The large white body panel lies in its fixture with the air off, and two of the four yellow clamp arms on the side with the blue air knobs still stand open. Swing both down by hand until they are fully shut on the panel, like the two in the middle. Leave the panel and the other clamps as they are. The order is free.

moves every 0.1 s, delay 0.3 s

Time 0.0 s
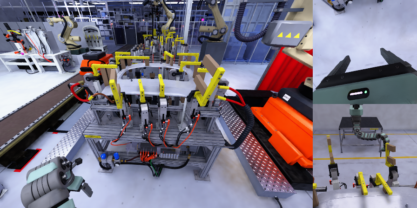C536 R399685305500600499600500492110e432619263 E504536

hold
R500499500
R500495500e500495500
R500489500e500489500
R500484500e500484500
R500480500e500480500
R500475500e500477500
R500475501e500477501
R500478500e500479501
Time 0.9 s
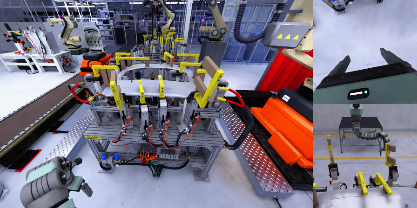C536 R399685305500600499600500492110e432617263 E504536

R500481500e500481500
R500481500e500481500
R500481500e500481500
R500481500e500481500
R500482500e500481500
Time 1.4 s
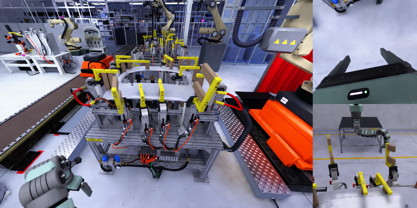C536 R399683305500600499600500492110e432616263 E504536

R500480500e500479500
R500478500e500478500
R500479500e500479500
R500480500e500480500
R500479500e500479500
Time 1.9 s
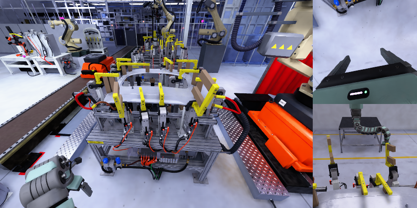C536 R399684305500600499600500492110e432617263 E504536

R500478500e500478500
R500479500e500478500
R500479500e500478500
R500477500e500477500
R500476500e500477500
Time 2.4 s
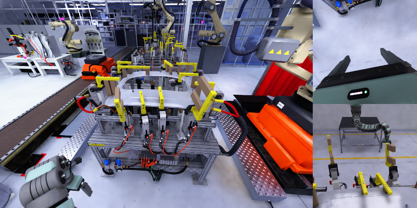C536 R399684305500600499600500492110e432618263 E504536

R500479500e500479500
R500480500e500479500
R500482500e500480500
R500486500e501484500
R500492500e500491500
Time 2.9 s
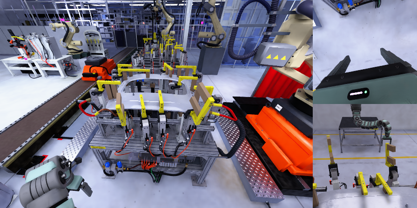C536 R399684305500600499600500492110e432617263 E504536

hold
hold
hold
hold
R504495500507500500500
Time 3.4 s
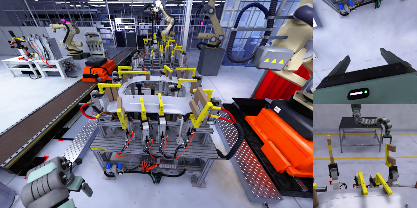C536 R399686305500600499600500492110e432619263 E504536

R510492499514500499500
R515492494517500499500
R520491496518500498500e478514436
R520491496518500497500
R518489497519501496500
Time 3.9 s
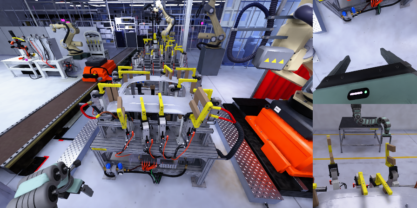C536 R402683304499599514600502493110e426621246 E504536

R518490498519501496500
R518489497519500497500
R519488497520500497500e505531457
R519489496520501497500
R517485497520501497500
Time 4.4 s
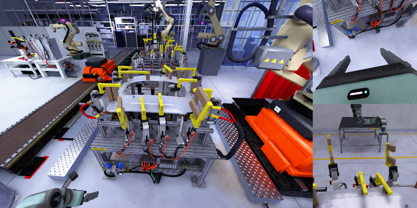C536 R411678303502591541600501493110e422625224 E504536

R517487497519501497500
R518488496519501498500
R517489495519500498500
R517487496520500498500
R517486497520500498500
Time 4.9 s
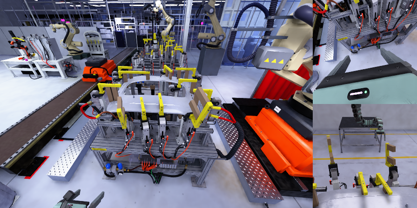C536 R421672301505573568600501492110e427637203 E504536

R516485496519501498500
R516485495519501498500
R517485495519500498500
R518486494519500498500e541531488
R517486494519500499500
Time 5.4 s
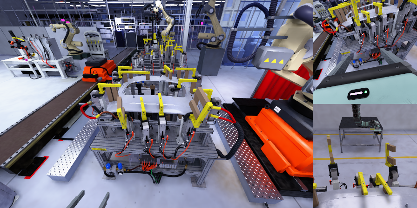C536 R429666299507547588600500492110e442650187 E504536

R517486494518500499500
R517486495518500498500
R515486495518500498500
R510491497512500499500
hold
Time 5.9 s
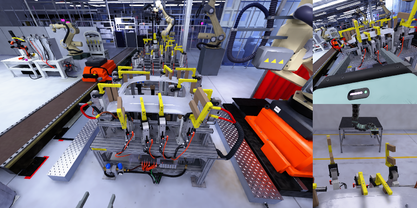C536 R439658296507513599600500493110e467670184 E504536

hold
hold
hold
R506494498507500500500
R512487496514500499500
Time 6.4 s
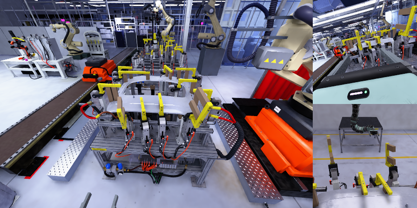C536 R442656295507503600600500493110e474674186 E504536

R516485494518500498500
R516486493518500499500
R517487493518500499500e533514521
R517487493518501499500
R518486492518501499500
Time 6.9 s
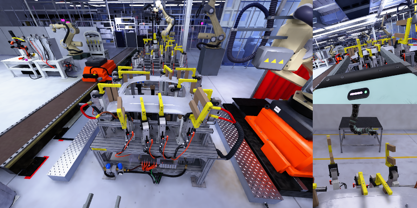C536 R446651293507483598600500493110e484680192 E504536

R518486491517500498500
R517487490517500498500
R516488491517501499500
R509492494511501500500
hold
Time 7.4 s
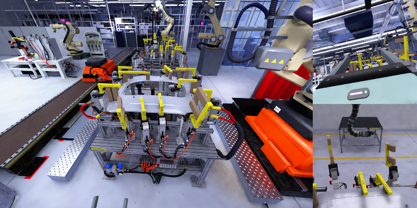C536 R455644289505453588600500494110e501685204 E504536

hold
hold
R500500500500500500500
B502500501
B508500502
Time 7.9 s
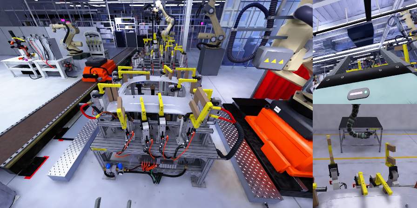C536 R459642287506442581600501493110e507686210 E504536

R500500501 B517499505
B526499508
B534499511
B542499513
B549498515
B555498517
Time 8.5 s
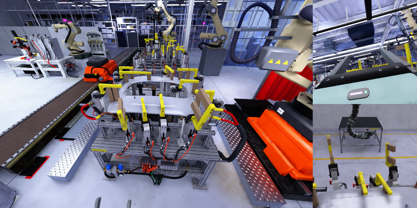C536 R459642287506442581600501493110e507686211 E504536

B560499518
B564499519
B567499521
B569498522
B570498521
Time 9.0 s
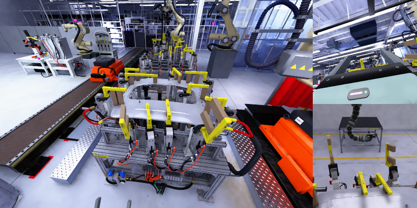C536 R459642287506442581600501493110e507686210 E504536

B569498521
B568499521
B565499520
B561499519
B556499518
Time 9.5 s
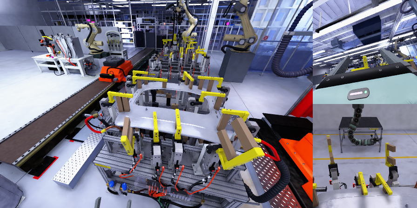C536 R459642287506442581600501493110e507686210 E504536

B551499516
B545498513
B537498511
B529499509
B520500507
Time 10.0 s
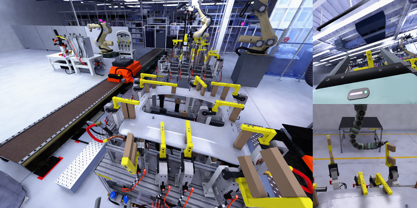C536 R459642287506442581600501493110e507686213 E504536

B511500504
hold
hold
E500501
E498514
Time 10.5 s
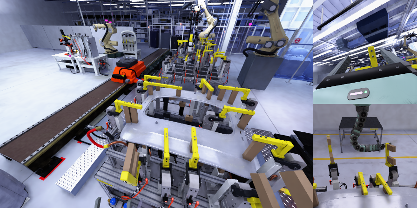C536 R459642287506442581600501493110e507686211 E504536

E493540
E488569
E485586
E486581
E490555
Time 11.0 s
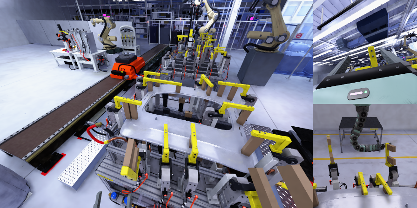C539 R458640287505442581600501494110e507685211 E504539

hold
hold
hold
hold
hold
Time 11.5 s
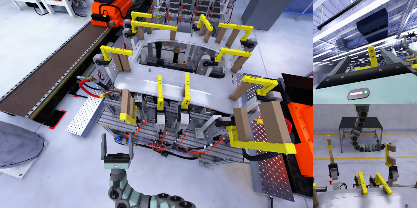C559 R455633289500442582600501500110e508677216 E500559

hold
B501500500
B509497500
B522492500
B534487500
B539485500
B535487499
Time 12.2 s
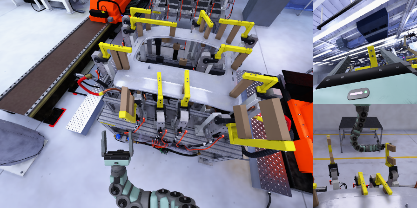C560 R454633289500442582600501500110e508677215 E500560

B522492499
hold
hold
hold
hold
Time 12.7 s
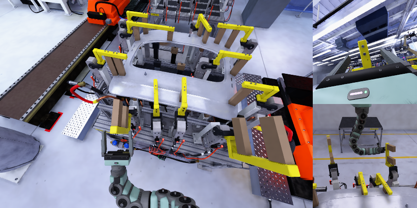C560 R454633289500442581600500501110e508677216 E500560

hold
hold
R500501503503500500484
R499501507507500500467
R499501509510500500500
R499501509511500500460
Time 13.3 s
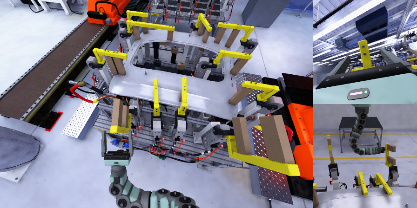C560 R454633289500442581600501501110e508677217 E500560

R498501508510499500460
R499501508509500500460e493504513
R500501507508500500464
R500502506506500500500
R500501504
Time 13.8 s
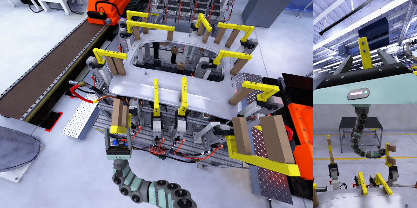C560 R454634293499429571600500501086e507679227 E500560

hold
hold
R500500500500500500460
R500500500500500500460
R499500500500500500460
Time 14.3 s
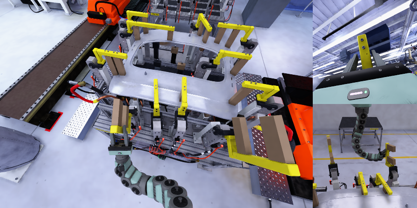C560 R454634296499423564600500501050e505680230 E500560

hold
hold
hold
hold
hold
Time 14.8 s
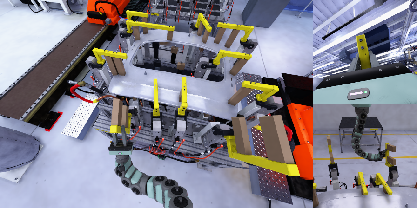C560 R455634296500423564600500501030e505680230 E500560

R497498502499499500500
R498496504498499500500
R498493508496499500500
R498490512494499500500
R499487516493499500500
R499484519492500500500
R499483523491500500500
R499482525491499500500
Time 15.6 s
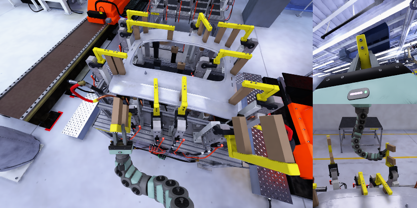C560 R455633297499425567600500501029e506678231 E500560

R499482528491499500500
R499481529491500500500e497490498
R499482530491500500500
R499483531492500500500
R499484531492500500500
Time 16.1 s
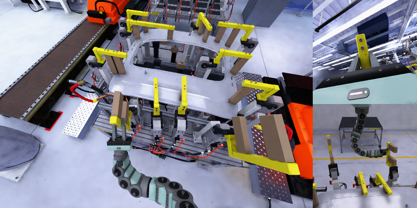C560 R455628305499437578600501501030e506674229 E500560

R498484531492500500500
R499485531492500500500
R499486530493500500500
R499488528495500500500
R500489525496500500500
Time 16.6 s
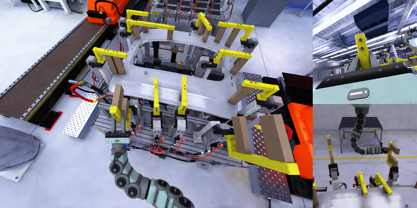C560 R455624313499449586600500501029e504672227 E500560

R500491520
hold
hold
hold
hold
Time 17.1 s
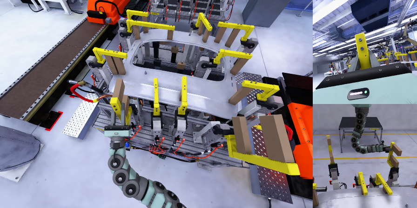C560 R455621321499460591600500501030e498670225 E500560

R500495509502499500500
R500494511500499500500e494500503
R500494514499500500500
R500493517497500500500
R500493519496500500500
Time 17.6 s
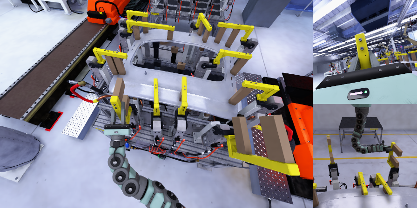C560 R455621322499460592600500501030e498670225 E500560

R499493520496500500500
R499493520496500500500
R499494521496500500500
R499494521496500500500
R499493521496500500500
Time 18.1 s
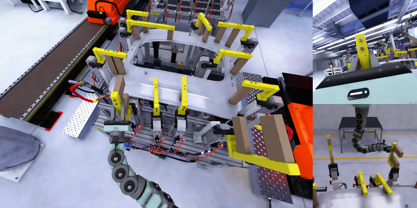C560 R454620326499466594600500501030e493669225 E500560

R499493521496500500500
R499494521496500500500e487494511
R499494522496500500500
R498495522496500500500
R499495522496500500500
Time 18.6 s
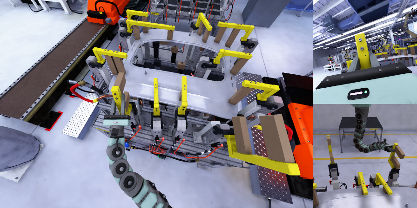C560 R454619332499475597600500501030e486667227 E500560

R499496522496499500500
R499496522496499500500
R500496522496499500500
R500497522497499500500
R500499523497499500500
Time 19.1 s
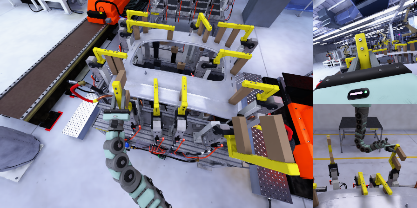C560 R454618337499483599600500501030e484664232 E500560

R500499523497499500500
R499500523497499500500
R499500523497499500500
R499501523497499500500
R499501523497499500500
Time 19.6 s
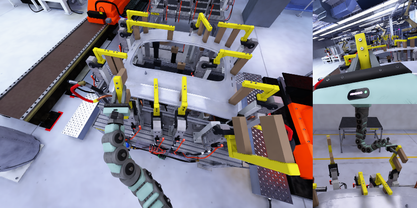C560 R454618344499493600600500501030e482660241 E500560

R499501523497499500500
R499502522497499500500
R499502521497499500500
R499503522497499500500
R499503522497499500500
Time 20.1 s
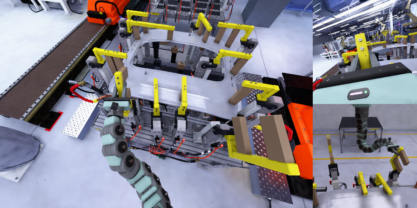C560 R454619350499500600600500501030e481657246 E500560

R499504521497499500500
R499504521497499500500
R499505521496499500500
R499505521496499500500
R499505520496499500500
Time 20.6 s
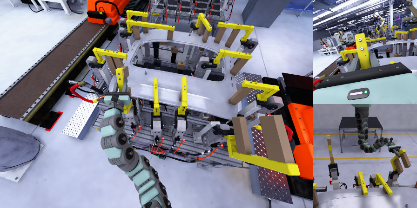C560 R454620356499509600600500501030e479653253 E500560

R499505520497499500500
R499506519497499500500
R499506519496499500500
R499506519496499500500
R498506520496499500500
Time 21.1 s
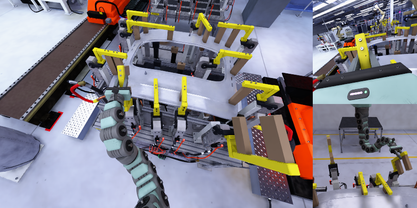C560 R454621362499517598600500501030e477649260 E500560

R498507519496499500500
R498507518496499500500
R498506516497499500500
R498506514498499500500
hold
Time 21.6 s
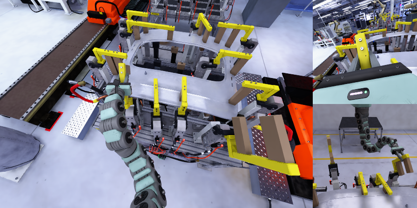C560 R454624368499527596600500501030e475644267 E500560

hold
hold
hold
hold
R499502506501499500500
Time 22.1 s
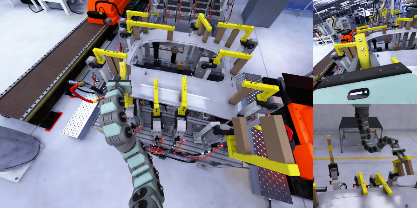C560 R454625371499531595600500501030e474643269 E500560

R499503508500499500500
R498505511498499500500
R498506514497499500500
R498507515496499500500
R499508516496499500500
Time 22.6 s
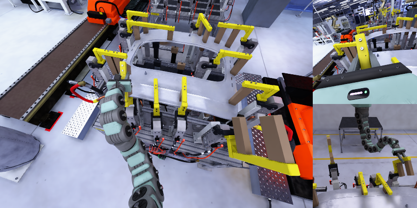C560 R454626373499532595600500501030e474642271 E500560

R498508516495499500500
R498509516495499500500
R498509516495499500500
R499509516495499500500
R498510516495499500500
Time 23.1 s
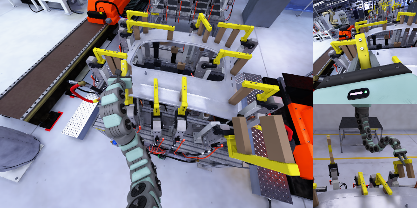C560 R454628377499539592600500501030e473639275 E500560

R498510516495499500500
R499511515495499500500
R499511514495499500500
R499511514495499500500
R499511513495499500500
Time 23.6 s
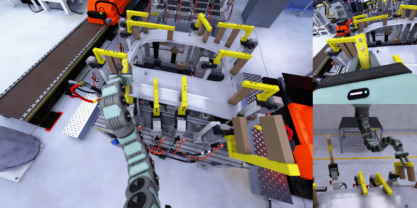C560 R454631383499547588600500501030e471635281 E500560

R499512513495499500500
R499512513495499500500
R500512513494499500500
R500513513494499500500
R500513513494499500500
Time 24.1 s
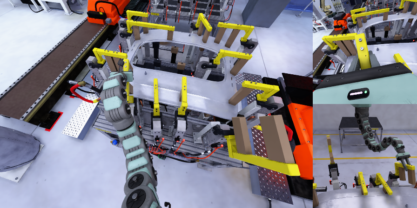C560 R454635387499554584600500501030e470631286 E500560

R499513512494499500500
R499513513494499500500
R499514513494499500500
R499515513494499500500
R499515512495499500500
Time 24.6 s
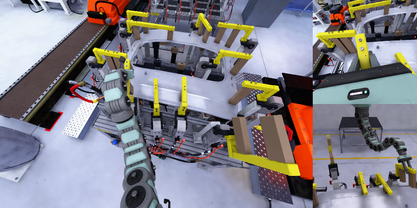C560 R454639392500561579600500501030e469627291 E500560

R499514511495499500500
R499514511495500500500
R499514511495500500500
R499515511495499500500
R499515510495499500500
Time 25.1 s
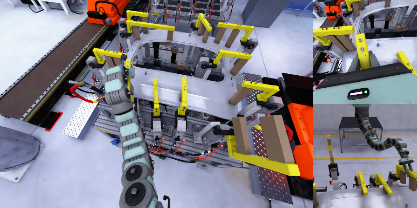C560 R454645396500569573600500500030e469622297 E500560

R500514509495499500500
R500515509495499500500
R501516509495499500500
R501515508495499500500
R501514507496499500500
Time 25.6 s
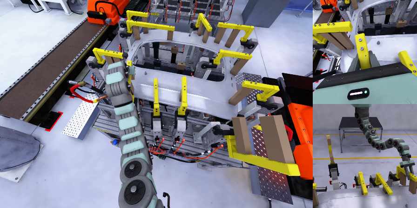C560 R454649400500574567600500500030e468619301 E500560

R501512506496499500500
R501511504497499500500
hold
hold
R502505501
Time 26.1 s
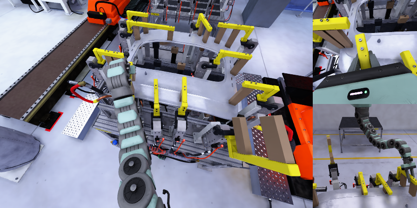C560 R454654402500579562600500501030e468614306 E500560

hold
hold
R501504500500500500500
R501505501499500500500
R500507502
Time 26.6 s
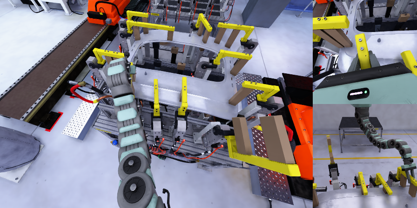C560 R454655403500580561600500501030e468613307 E500560

R500508503498500500500
R500508504498500500500
R500509503498500500500
R500509503497500500500
R500510503
